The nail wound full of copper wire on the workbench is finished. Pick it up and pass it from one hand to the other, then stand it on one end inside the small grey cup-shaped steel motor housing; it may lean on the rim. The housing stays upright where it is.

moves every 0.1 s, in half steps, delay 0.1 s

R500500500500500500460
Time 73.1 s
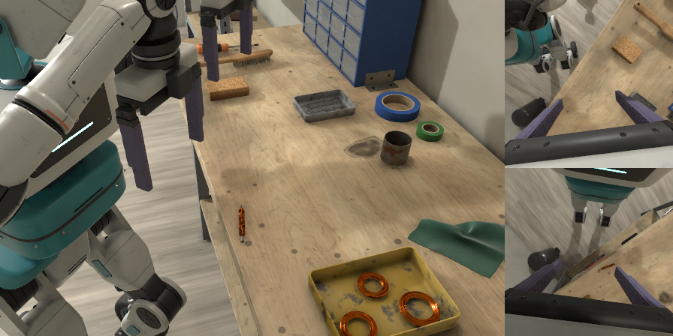C540 R467620399500600500548500588128e425586347 L487623486500600500548500588128e456581550

R509508504500508500460e498496502
R523522512500520500460e500488510
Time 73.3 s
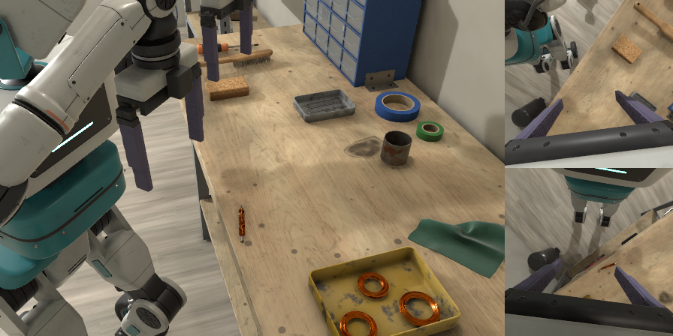C540 R468620399500600500550500587128e425586347 L487623486500600500548500588128e456581550

R539538519500534500500e500480518
R550554524500548500460e500474529
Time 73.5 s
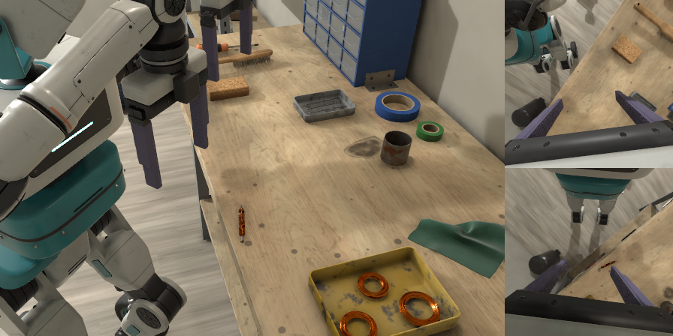C540 R470623401500600500557500582096e425585348 L487623486500600500548500588128e456581550

R554562526500556500460e507484533
R554566526500558498465e519504533
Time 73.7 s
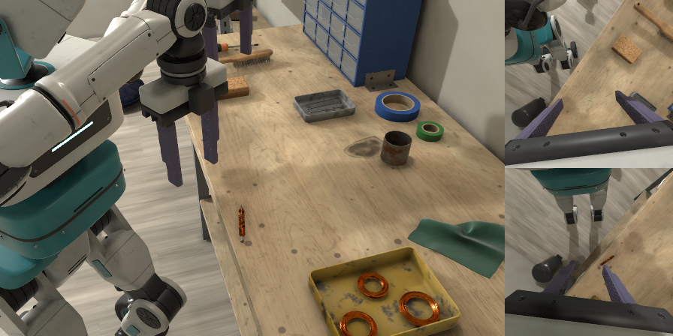C540 R478631404499600499576501566048e426581353 L487623486500600500548500588128e456581550

R552570524502558498500e526520529
R550574523502558498500e528526525
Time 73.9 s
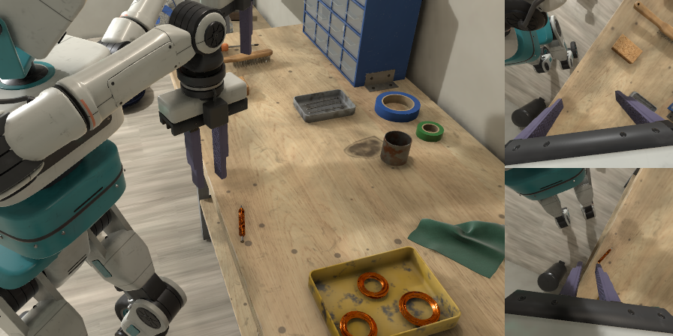C540 R482637406499600499585501552032e427582355 L487623486500600500548500588128e456581550

R543576520502556498500e527528523
R539578519500550498500e525530521
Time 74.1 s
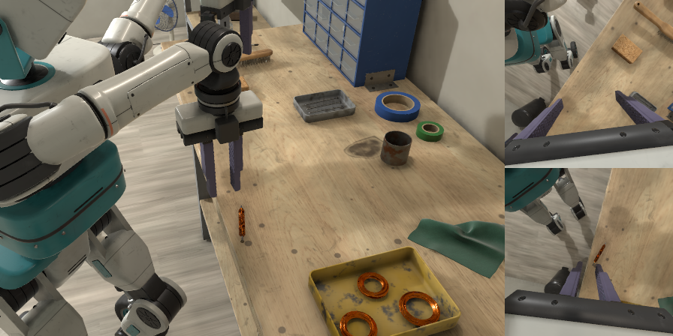C540 R487645408499600500595501533032e430585358 L487623486500600500548500588128e456581550

R531570514500540498500e520528518
R522554510502530500500
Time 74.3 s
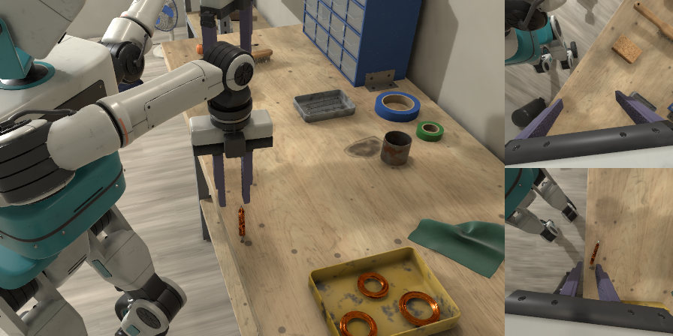C540 R492655410500600499599500512032e434590362 L487623486500600500548500588128e456581550

R511534506502520500500
hold
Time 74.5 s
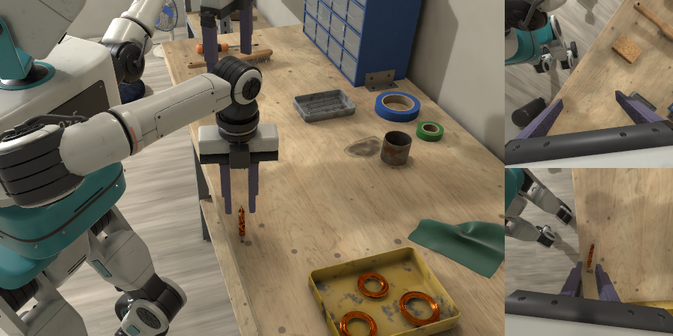C540 R493659411499600500600501505032e435591362 L487623486500600500548500588128e456581550

hold
hold
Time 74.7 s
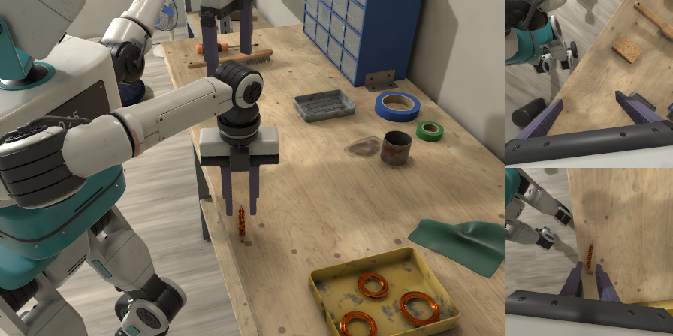C540 R493659411500600500600500503032e436592363 L487623486500600500548500588128e456581550

R500502500
R500520500
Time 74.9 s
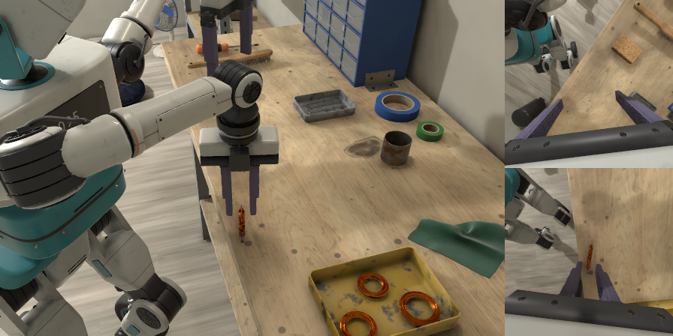C540 R493659411500600500600500503032e435592362 L487623486500600500548500588128e456581550

R500540498
R500546498
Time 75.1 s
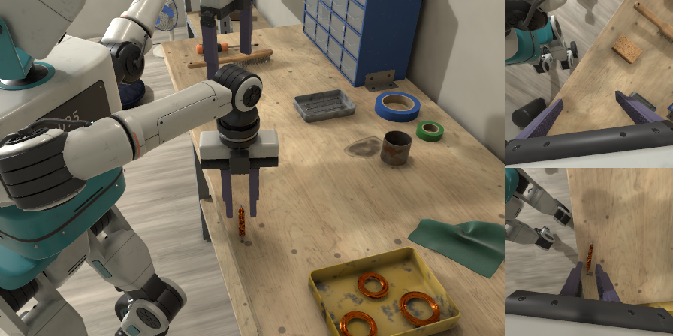C540 R493662411500600500600500503032e436593362 L487623486500600500548500588128e456581550

R500540500
R500530500
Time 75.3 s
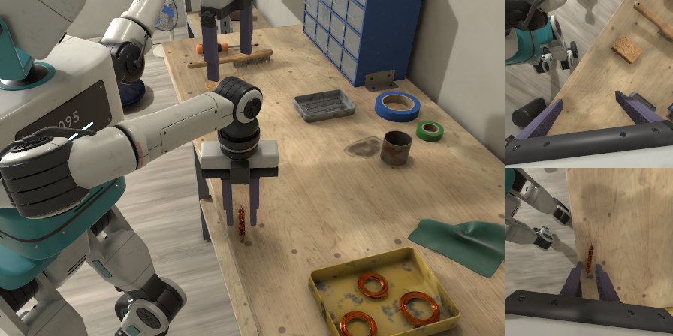C540 R493668411500600500600500503032e437596361 L487623486500600500548500588128e456581550

R502520500
R500510500
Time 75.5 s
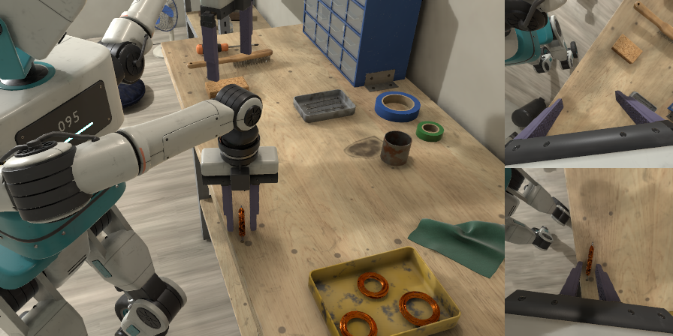C540 R493670411500600500600500503032e437596361 L487623486500600500548500588128e456581550

hold
hold
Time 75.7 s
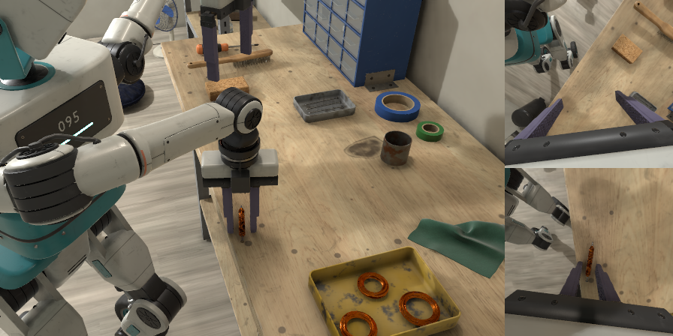C540 R493671411500600500600500503032e437597361 L487623486500600500548500588128e456581550

R500498500500500500468
hold
hold
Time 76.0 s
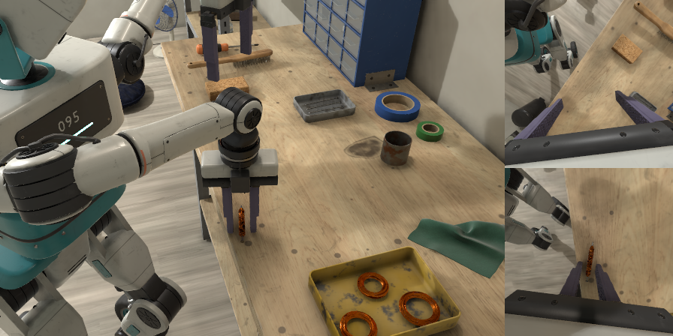C540 R493671411500600500600500503032e437597361 L487623486500600500548500588128e456581550

hold
hold
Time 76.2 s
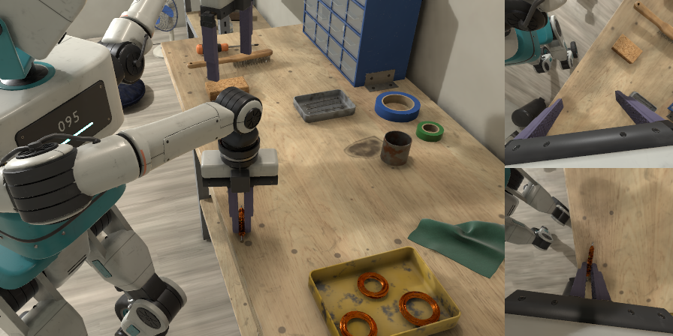C540 R493671411500600500600500503011e437597361 L487623486500600500548500588128e456581550

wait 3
R503482504504500499500 L516500489490498500460
R506460507509502496500 L532500475479496498460
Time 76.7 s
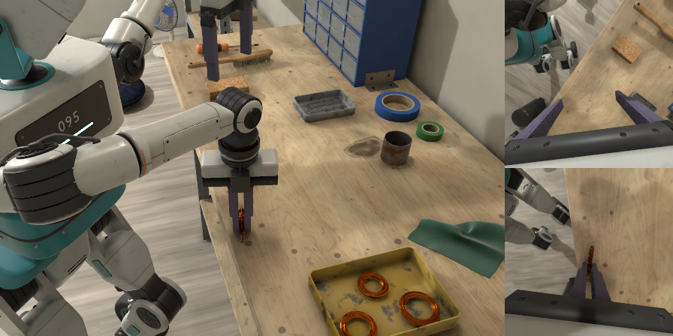C540 R493671411500600501600500503010e437597361 L488623486500600499548501588128e457582550

R515438513521506494500 L548500464473494499460
R525426523533508491500 L558498455469492498500
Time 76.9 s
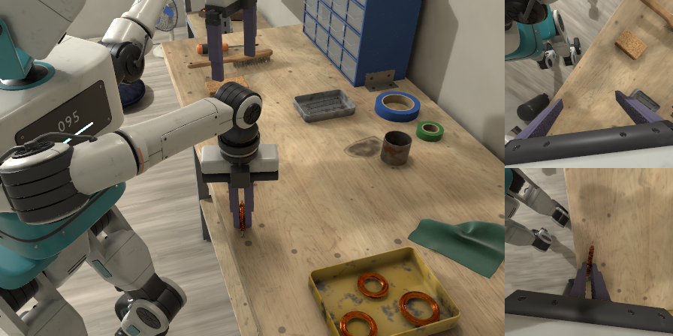C540 R494665412502600505600498502010e435595358 L492623483500599490546509588128e458584550

R537424533537508490500 L566498452467492497460
R550430543537508490500 L566498454467492497460
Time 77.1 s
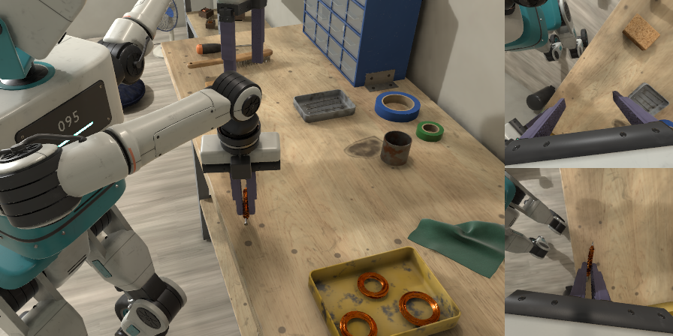C540 R496659414505599515600495499010e434595356 L497623479500598481544517588104e459585550

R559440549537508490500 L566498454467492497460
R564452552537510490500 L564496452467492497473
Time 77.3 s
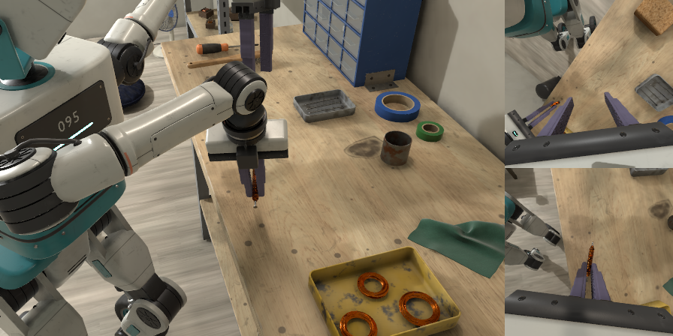C540 R502651418509596528600492495010e435595356 L504623474502595469542527587065e462587550

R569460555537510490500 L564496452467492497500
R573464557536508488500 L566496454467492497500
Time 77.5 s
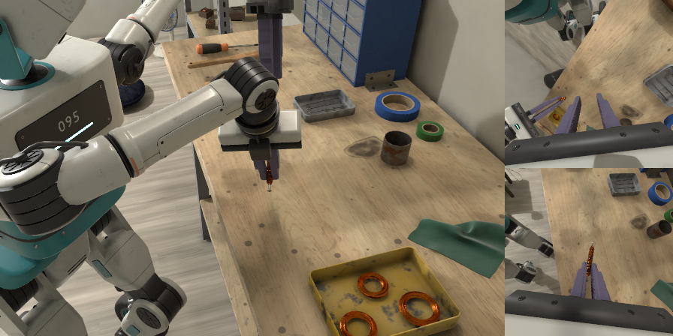C540 R510644425515589544599489489010e437599360 L513622467504589455539540583038e465590550

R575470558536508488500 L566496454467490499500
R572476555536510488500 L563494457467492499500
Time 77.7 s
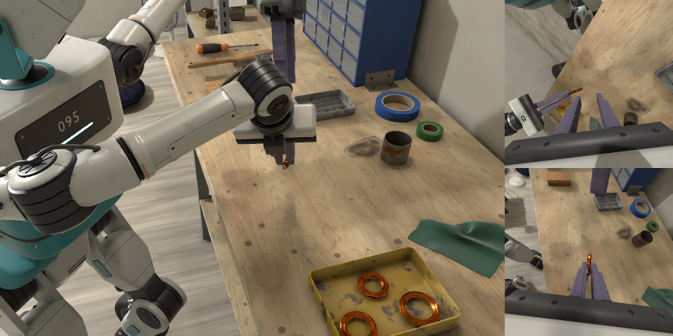C540 R516641430518584552598487486006e439601362 L518622463505585447537547580038e466591550

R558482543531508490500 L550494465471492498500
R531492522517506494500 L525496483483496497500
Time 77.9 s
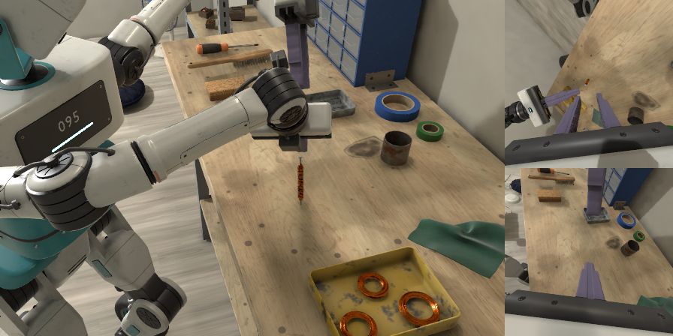C540 R524639436523575562597486481000e441605366 L525621458507578438535557575038e468593549

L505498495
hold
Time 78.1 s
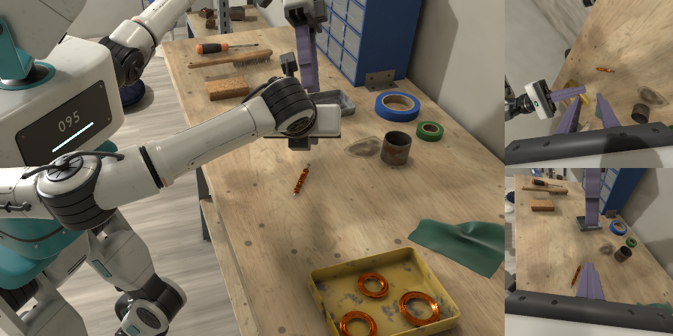C540 R528638439526570567596486478000e442607368 L528621456508573432534562571038e469594549

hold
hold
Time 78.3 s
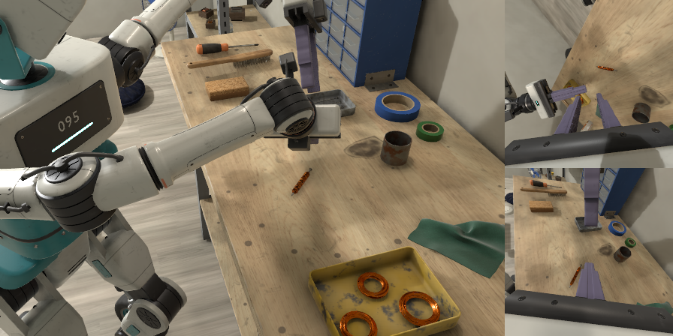C540 R528638438526569567596485477000e442607368 L528621456508573432534562571038e469594549

R487504509497506505532 L500500500
R477512517492514510500
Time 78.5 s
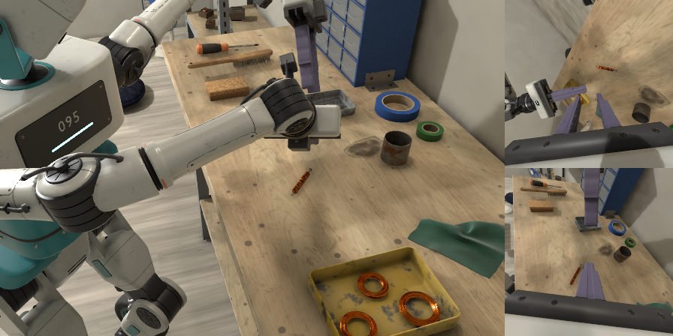C540 R528638439526570567596486477000e441606367 L528621456509573432534562571038e469595549

R477536517489518515500
R484564509487520517500
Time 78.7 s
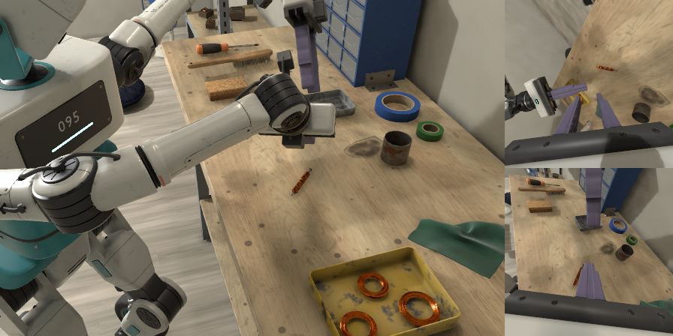C540 R525640441527573562595489471019e441605366 L528621456509573432534562571038e469595549

R491580504487522517500
R496580499487522517500
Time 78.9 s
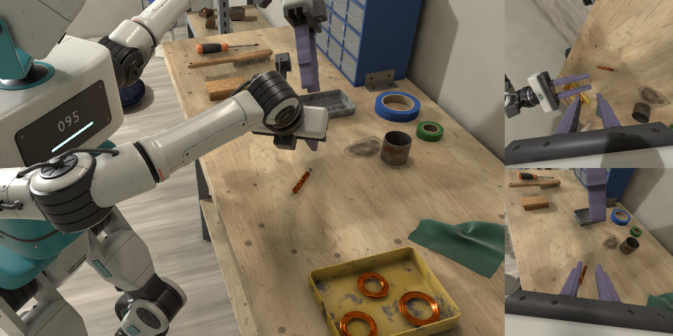C540 R524646442527577558594493466032e441605366 L528621456509573432534562571038e469595549

R497580496489520515500
R497578496490516512500
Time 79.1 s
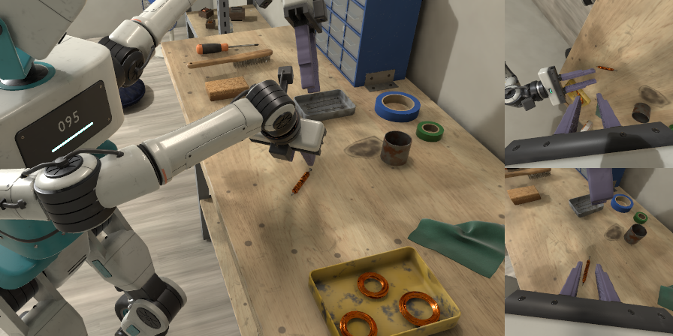C540 R524654441526581552591497459032e442607367 L528621456509573432534562571038e469595549

R499560496493510507500
R500540500496504503500
